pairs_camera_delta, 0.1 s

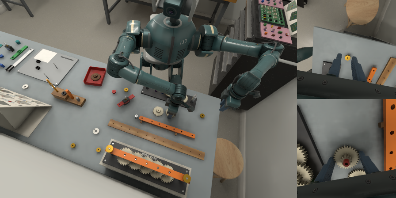R 131 75 858, -5 50 86, -33 81 -49, 62. L 377 38 755, -5 50 86, -33 81 -49, 26. Base. Camera 785, 5 -50 -86

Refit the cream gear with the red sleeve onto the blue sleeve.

R: position x=+0 y=-3 z=-4 grip=-14 | L: position x=+0 y=+0 z=+0
